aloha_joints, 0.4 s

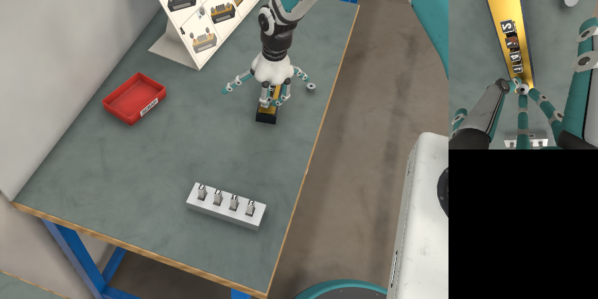R joints 41 55 93 1 33 -164, 483 -369 928, 0 1 -100, -54 84 1, 22, tips 0 -20 151, 113 -36 129, 11 14 148, -12 15 149, -113 -37 129. Torso joints 863. Base. Camera 305 443 1783, 21 -57 -80, -94 -35 0
[0.720, 0.956, 1.618, 0.011, 0.572, -2.869, 0.14, 0.000, -0.020, 0.151, 0.113, -0.036, 0.129, 0.011, 0.014, 0.148, -0.012, 0.015, 0.149, -0.113, -0.037, 0.129, 0.863, 0.000, 0.000, 0.000]

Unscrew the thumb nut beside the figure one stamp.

[0.720, 0.953, 1.622, 0.017, 0.571, -2.406, 0.15, 0.000, -0.021, 0.152, 0.113, -0.037, 0.128, 0.012, 0.016, 0.148, -0.012, 0.016, 0.148, -0.113, -0.037, 0.129, 0.863, 0.000, 0.000, 0.000]
